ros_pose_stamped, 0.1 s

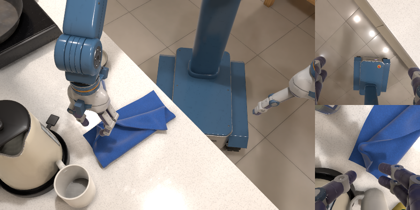R 644 -361 90, 12 -1 -99, 23 97 2, 34, tips 0 -26 146, 12 25 147, -12 25 147. L 619 86 188, 0 1 -100, 1 -100 -1, 126, tips 0 75 145, 12 -74 147, -12 -74 147. Camera 967 -190 765, -50 -3 -86, -9 100 2
right_pose: {position: {x: 0.6441, y: -0.3610, z: 0.0895}, orientation: {x: 0.116, y: 0.992, z: 0.002, w: 0.059}}
right_gripper: {position: 0.0343}
right_thumb: {thumb_x: 0.0000, thumb_y: -0.0262, thumb_z: 0.1459}
right_index: {index_x: 0.0115, index_y: 0.0255, index_z: 0.1467}
right_middle: {middle_x: -0.0115, middle_y: 0.0249, middle_z: 0.1466}
left_pose: {position: {x: 0.6190, y: 0.0858, z: 0.1885}, orientation: {x: -1.000, y: -0.006, z: 0.000, w: 0.003}}
left_gripper: {position: 0.1261}
left_thumb: {thumb_x: 0.0000, thumb_y: 0.0751, thumb_z: 0.1454}
left_index: {index_x: 0.0115, index_y: -0.0741, index_z: 0.1465}
left_middle: {middle_x: -0.0115, middle_y: -0.0741, middle_z: 0.1465}

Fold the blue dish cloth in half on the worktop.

right_pose: {position: {x: 0.6332, y: -0.3136, z: 0.1083}, orientation: {x: 0.170, y: 0.985, z: -0.015, w: 0.035}}
right_gripper: {position: 0.0356}
right_thumb: {thumb_x: 0.0000, thumb_y: -0.0268, thumb_z: 0.1460}
right_index: {index_x: 0.0115, index_y: 0.0262, index_z: 0.1468}
right_middle: {middle_x: -0.0115, middle_y: 0.0256, middle_z: 0.1467}
left_pose: {position: {x: 0.6191, y: 0.0868, z: 0.1883}, orientation: {x: -1.000, y: -0.006, z: 0.000, w: 0.002}}
